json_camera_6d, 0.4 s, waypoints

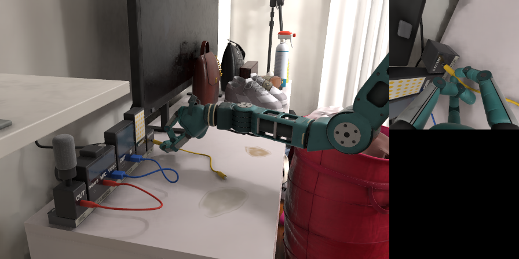R -87 39 995, -74 54 40, 62 78 9, 17, tips 0 29 107, 9 5 148, -9 5 148. Base. Camera 405, 0 -94 -33
{"arm": {"position": [-0.087, 0.039, 0.995], "rotation": [0.266, -0.315, 0.911, 0.618, 0.781, 0.090], "gripper": 0.017, "thumb": [0.000, 0.029, 0.107], "index": [0.009, 0.005, 0.148], "middle": [-0.009, 0.005, 0.148]}, "base": [0.000, 0.000, 0.000]}

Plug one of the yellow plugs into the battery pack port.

{"arm": {"position": [-0.088, 0.039, 0.995], "rotation": [0.266, -0.314, 0.911, 0.618, 0.781, 0.089], "gripper": 0.002, "thumb": [0.000, 0.028, 0.104], "index": [-0.002, -0.001, 0.141], "middle": [0.003, -0.002, 0.141]}, "base": [0.000, 0.000, 0.000]}
